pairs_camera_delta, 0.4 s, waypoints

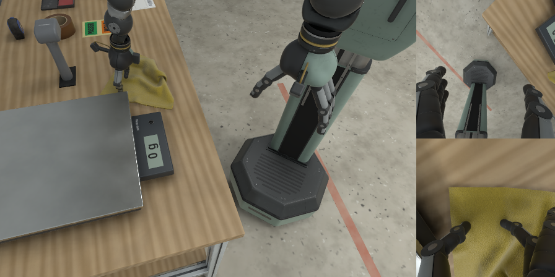R -296 -201 937, -20 54 81, 11 -81 57, 50, tips 0 -35 145, 23 101 131, 0 33 147, -23 101 131. L 166 -67 546, -3 58 81, -87 -42 26, 126, tips 0 76 145, 23 -74 147, 0 -74 147, -23 -74 147. Camera 1566, 4 -58 -81

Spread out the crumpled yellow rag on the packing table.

R: position x=+0 y=+6 z=+9 rotation rx=+0.2 ry=+0.0 rz=-0.5 grip=+1 thumb thumb_x=+0 thumb_y=+0 thumb_z=+0 index index_x=+0 index_y=+2 index_z=-1 ring ring_x=+0 ring_y=+3 ring_z=-3 | L: position x=+0 y=+0 z=+0 rotation rx=+0.0 ry=-0.1 rz=+0.1
